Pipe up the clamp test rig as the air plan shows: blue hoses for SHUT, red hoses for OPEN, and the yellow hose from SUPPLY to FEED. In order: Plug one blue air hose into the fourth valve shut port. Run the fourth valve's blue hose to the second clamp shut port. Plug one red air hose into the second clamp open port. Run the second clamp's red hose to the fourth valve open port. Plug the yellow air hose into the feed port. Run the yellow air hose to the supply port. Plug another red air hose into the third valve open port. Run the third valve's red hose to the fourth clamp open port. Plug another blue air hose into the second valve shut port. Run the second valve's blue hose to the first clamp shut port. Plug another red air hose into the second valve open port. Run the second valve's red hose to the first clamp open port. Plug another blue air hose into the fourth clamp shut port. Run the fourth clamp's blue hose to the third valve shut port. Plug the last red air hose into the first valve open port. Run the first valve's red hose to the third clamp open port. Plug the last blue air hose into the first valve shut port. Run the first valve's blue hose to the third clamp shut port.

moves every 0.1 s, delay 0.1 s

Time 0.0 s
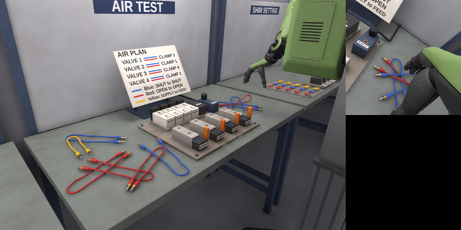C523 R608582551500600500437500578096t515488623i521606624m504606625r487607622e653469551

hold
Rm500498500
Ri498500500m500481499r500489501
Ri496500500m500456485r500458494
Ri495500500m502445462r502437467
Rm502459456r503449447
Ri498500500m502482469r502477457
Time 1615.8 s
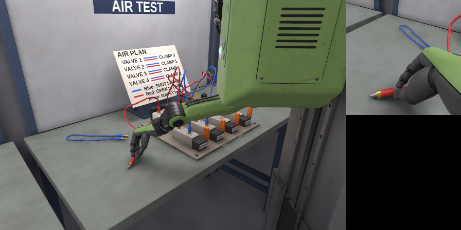C523 R468620438469591473428496569000t519538625i521556626m506533591r488587622e572560445

hold
hold
hold
hold
hold
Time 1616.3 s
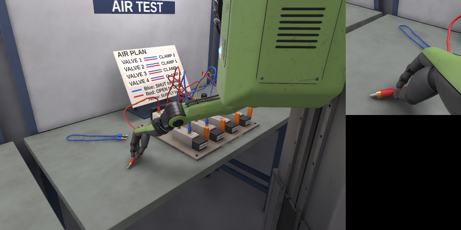C523 R468620438469591473428496569000t519538625i521556626m506533591r488587622e572560445

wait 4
Rr500487500
Rr498489501
Rr498489501
Rr499490501
Rr501489500
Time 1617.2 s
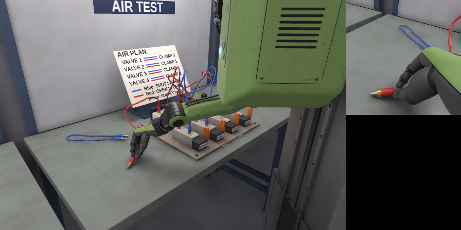C523 R468620438469591473428496569000t519538625i521556626m506533591r486576622e572560445

Rr501489499
Rr501491499
hold
hold
hold
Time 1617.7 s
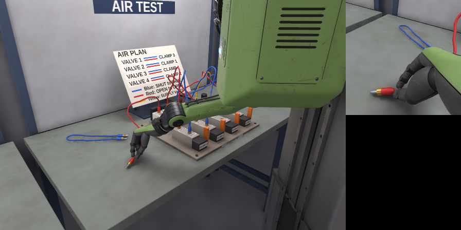C523 R468620438469591473428496569000t519538625i521556626m506533591r487561622e572560445

hold
hold
Rr500496500
Rr501485493
hold
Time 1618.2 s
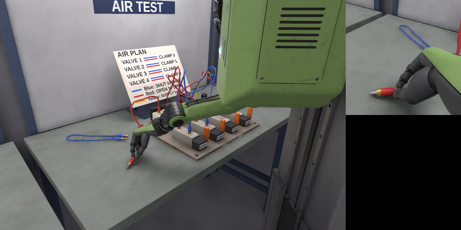C523 R468620438469591473428496569000t519538625i521556626m506533591r488559622e572560445

Rr501489493
Rr501494494
Rr501495495
Rr501496495
hold
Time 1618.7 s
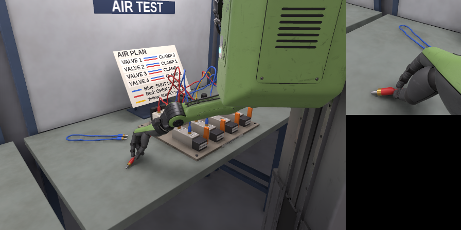C523 R468620438469591473428496569000t519538625i521556626m506533591r489543612e572560445

hold
hold
hold
hold
hold
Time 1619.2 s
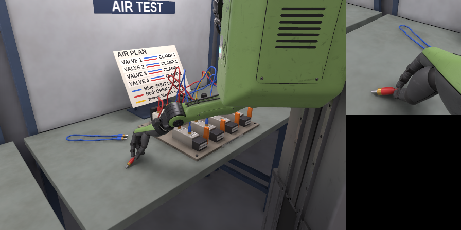C523 R468620438469591473428496569000t519538625i521556626m506533591r489542610e572560445

hold
hold
hold
Rt500499500i500500499
Rt500498500i500502500
hold
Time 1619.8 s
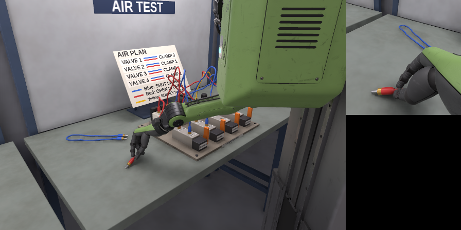C523 R468620438469591473428496569000t519538625i521556626m506533591r489541610e572560445

hold
hold
hold
hold
hold
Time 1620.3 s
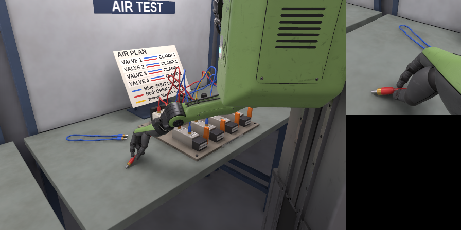C523 R468620438469591473428496569000t519536625i521558626m506533590r489541610e572560445

hold
hold
R500501500
R500502500
R500502500
R500502500
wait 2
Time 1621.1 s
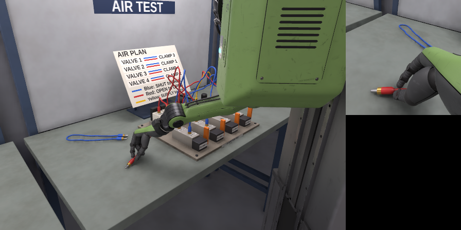C523 R468621438469591473428496569000t519536625i521558626m506533590r489541610e572561445

hold
hold
R500501499
hold
R500501500
hold
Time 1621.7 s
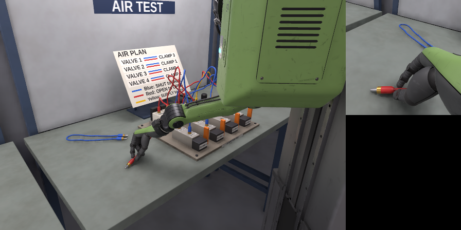C523 R468621438469591473428496569000t519536625i521558626m506533590r489541609e572561444

hold
hold
hold
hold
Rt501506498i500494498
hold
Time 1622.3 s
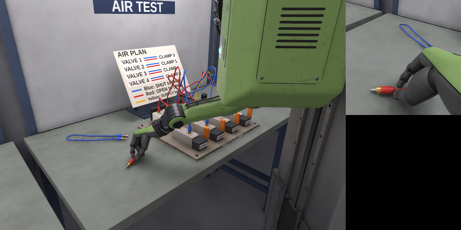C523 R468621438469591473428496569000t520537625i521558626m506533590r489541609e572561444

hold
Rt500505499
hold
hold
hold
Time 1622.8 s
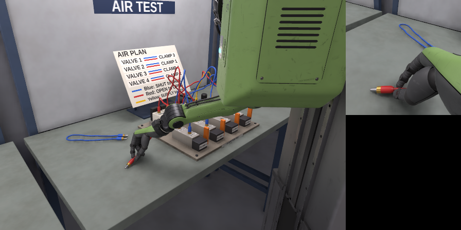C523 R468621438469591473428496569000t520538625i522556625m506533590r489541609e572561444

hold
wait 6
Rt500507498i499493497
hold
hold
Rt500506498
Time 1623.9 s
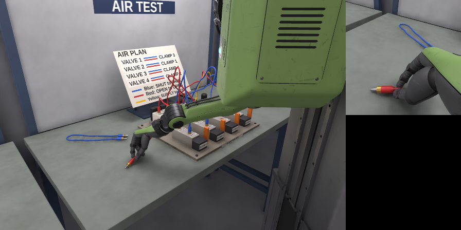C523 R468621438469591473428496569000t520538625i521557625m506533590r489541609e572561444

hold
hold
hold
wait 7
R500498500
R500493500e500494501
